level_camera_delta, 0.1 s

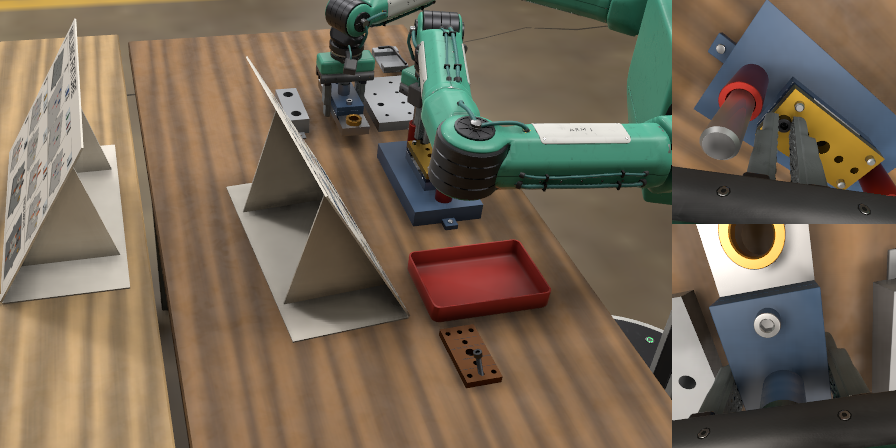R 61 930 1615, 0 100 0, -97 0 -24, 56. L 211 869 1427, -1 100 0, 68 1 -73, 11. Camera 958, 3 61 79, 100 -5 0

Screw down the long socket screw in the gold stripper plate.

R501493500500500500490 L502499498500544500489
